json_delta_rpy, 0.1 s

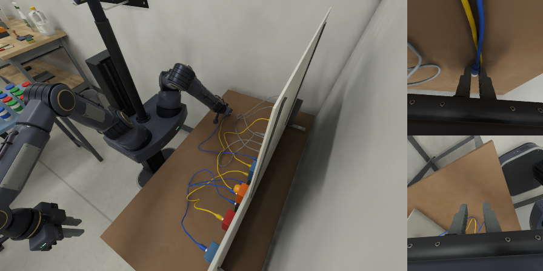R 315 -564 1072, 11 28 -96, -93 38 1, 25. L 360 358 820, 2 64 -77, -100 3 0, 12. Base. Camera 753 -469 1652, -39 53 -76, 85 53 -6

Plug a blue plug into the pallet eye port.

{"left": {"grip": 0.00}}
